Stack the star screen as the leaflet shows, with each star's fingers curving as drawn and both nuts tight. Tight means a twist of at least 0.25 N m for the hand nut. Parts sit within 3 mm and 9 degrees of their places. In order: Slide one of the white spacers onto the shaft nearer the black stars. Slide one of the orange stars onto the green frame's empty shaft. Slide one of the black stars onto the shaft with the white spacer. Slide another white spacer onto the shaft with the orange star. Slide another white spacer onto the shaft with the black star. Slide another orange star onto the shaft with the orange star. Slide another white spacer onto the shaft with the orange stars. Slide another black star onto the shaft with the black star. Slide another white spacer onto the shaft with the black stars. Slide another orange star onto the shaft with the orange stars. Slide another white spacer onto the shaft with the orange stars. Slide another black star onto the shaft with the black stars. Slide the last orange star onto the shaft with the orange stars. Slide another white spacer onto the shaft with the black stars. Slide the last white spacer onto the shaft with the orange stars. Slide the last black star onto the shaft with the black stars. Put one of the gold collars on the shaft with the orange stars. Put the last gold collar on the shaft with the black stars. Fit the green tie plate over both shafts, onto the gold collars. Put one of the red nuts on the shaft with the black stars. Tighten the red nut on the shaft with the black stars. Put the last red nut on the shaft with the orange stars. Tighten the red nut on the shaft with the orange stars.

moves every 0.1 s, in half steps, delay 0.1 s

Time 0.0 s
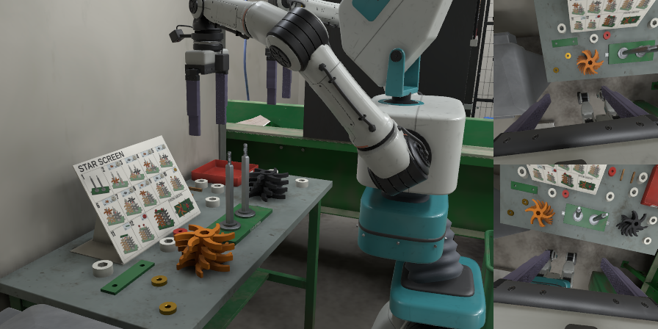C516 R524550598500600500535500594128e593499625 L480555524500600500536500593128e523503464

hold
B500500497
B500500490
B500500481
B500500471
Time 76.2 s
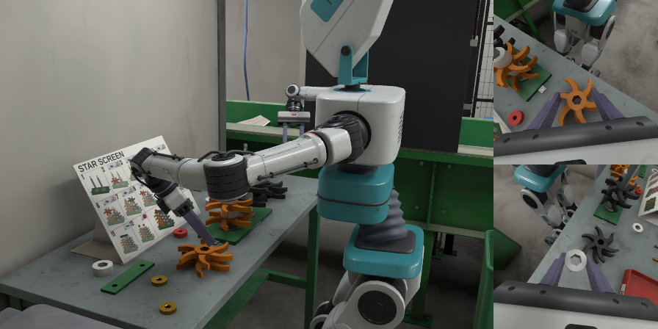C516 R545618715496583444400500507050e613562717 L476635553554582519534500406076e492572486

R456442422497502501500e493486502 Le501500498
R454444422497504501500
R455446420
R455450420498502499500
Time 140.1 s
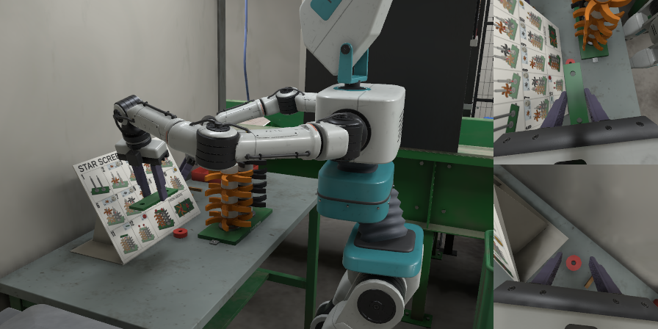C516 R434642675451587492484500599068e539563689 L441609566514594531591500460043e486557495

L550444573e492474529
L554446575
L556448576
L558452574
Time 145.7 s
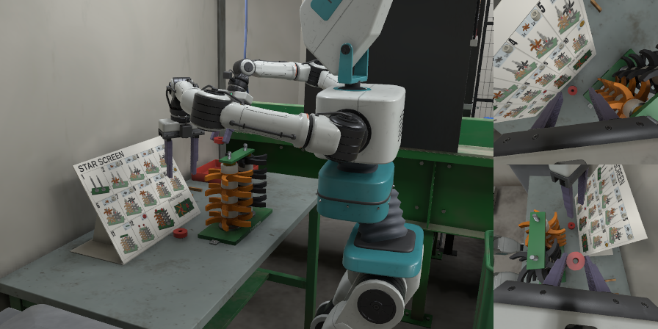C516 R480590647471587459418499557043e566541707 L451611605496599509586499550065e481545529

R583466443499468497500 L489594477492464497500e495536502
R573480450499472497500 L497598478493464495500e496538505
R559494460498478499500 L500596477494466494500
R534498476498488499500 L505582481496470494500
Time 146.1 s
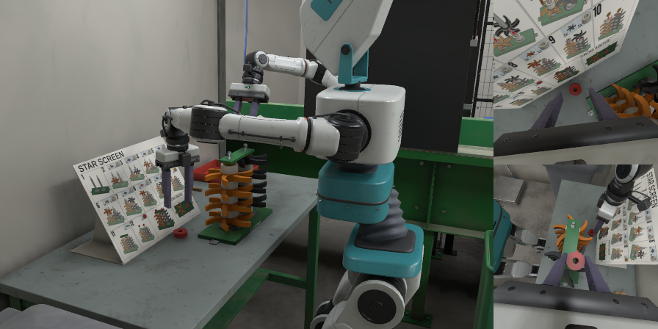C516 R496585636480587454408500539043e570539709 L449632600498600502569500572065e479553529

L507562488497476497500
R501500498 L505536493498486499500
L501512498500496500500
hold
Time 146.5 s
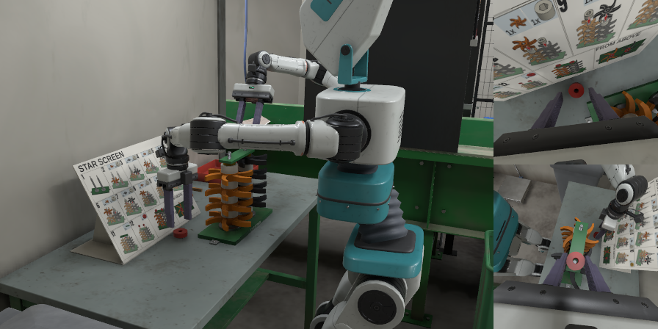C516 R499585634482587453407500536043e571539709 L450644597500600500558500582065e479560530

hold
R500508500
R500516500
R500518500
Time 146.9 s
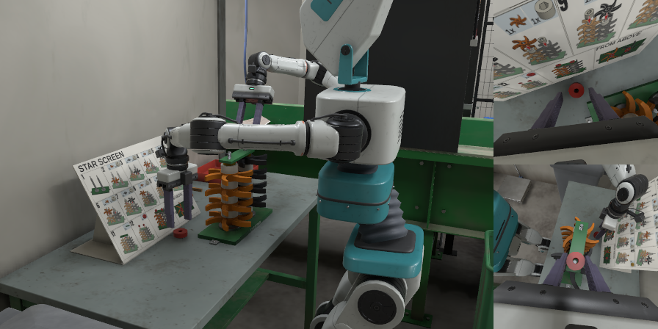C516 R499586634482587453407500536043e571540709 L450644597500600500558500581065e479560529

R500514500e503500503
R499514502e502496501
R499516502
R500516500
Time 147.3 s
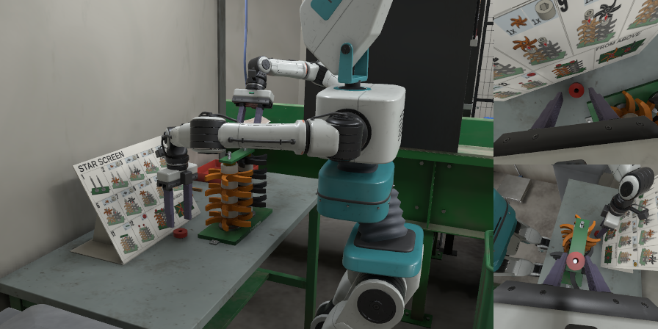C516 R499589634482587453407500536043e571540710 L450644597500600500558500581065e479559530

R500516500
hold
hold
hold
R499504502500500500516
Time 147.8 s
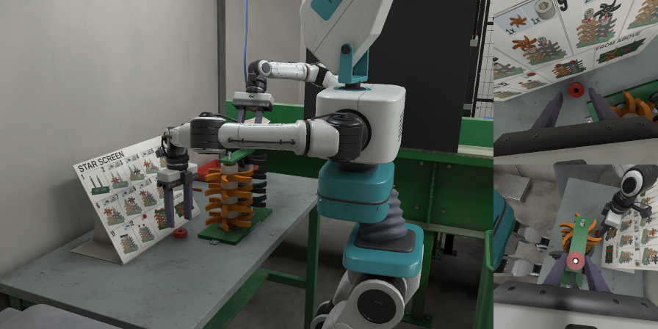C516 R499592634482587453407500536043e571541710 L450644597500600500558500581065e479560530

hold
hold
hold
hold
R501498498
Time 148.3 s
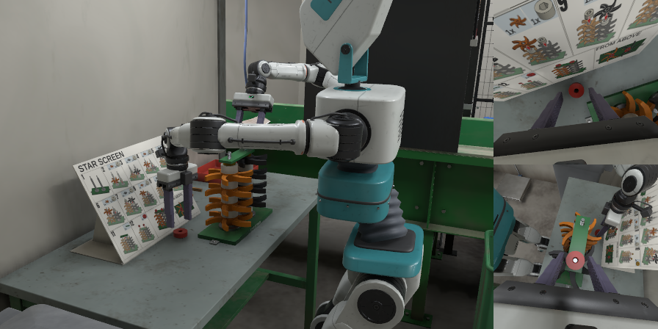C516 R499592635482587453407500536059e571542710 L450644597500600500558500581065e479560530

R501498498504496499500
R500498500514492497500
R499496502522490493500 L500500500
R501496503527488491500
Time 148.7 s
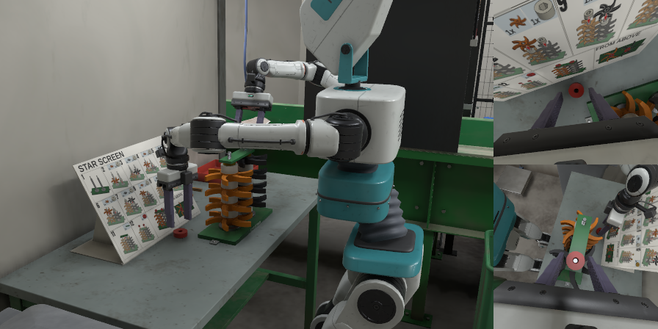C516 R499592635486590459405500532059e569540709 L450644597500600500558500581065e479560530

R503498503529484491500
R501502503531484492500
R501504504532484493500
R501506504532484495500e463466457
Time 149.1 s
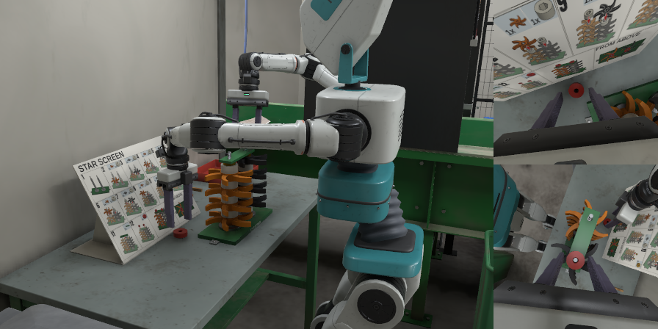C516 R500592635496598479402500521059e559533701 L450644597500600500558500581065e479560530

R501506503527486495500
R501504503525488496500
R499502502517468500500
R500502500506430500500e489506494
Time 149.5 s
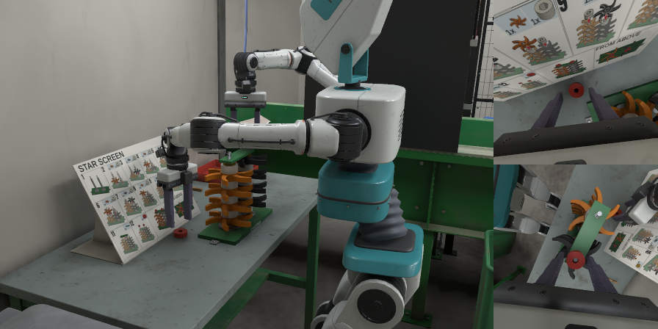C516 R500593636500600499400500508059e552527692 L450644597500600500558500581065e479560530

R500502500500402500500
R500500500500394500500
R500500500500394500500e495518507
R500500500500394500500
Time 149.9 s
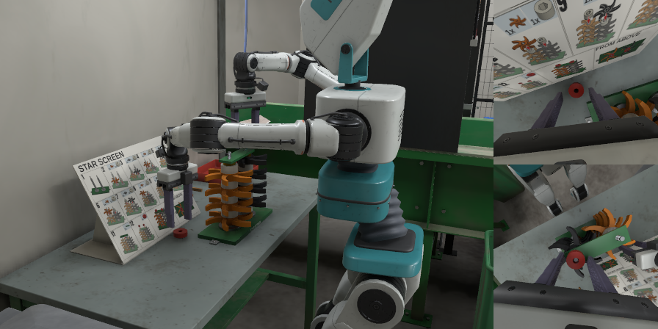C516 R500593636500600500421501439059e549531692 L450644597500600500558500581065e479560530

R500500500500394500500
R500502500500394500500e496518505
R500500500500394500500
R500500500500394500500
